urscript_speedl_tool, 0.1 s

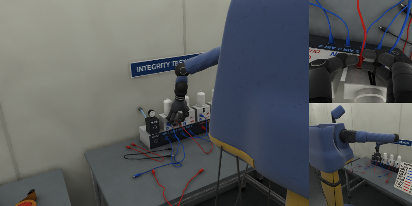R 104 657 1486, -12 98 17, -84 -1 -54, 6, tips 0 -16 158, 15 13 160, -15 13 161. Base. Camera 799, -2 32 95, 100 6 0

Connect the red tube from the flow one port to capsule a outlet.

speedl(in_tool([0.002, 0.000, -0.003, 0.00, 0.00, 0.00]), a=5)
rq_move(223)
set_thumb([0.000, -0.015, -0.001])
set_index([0.000, 0.016, 0.001])
set_middle([0.000, 0.012, -0.003])
set_base([0.000, 0.000, 0.00])
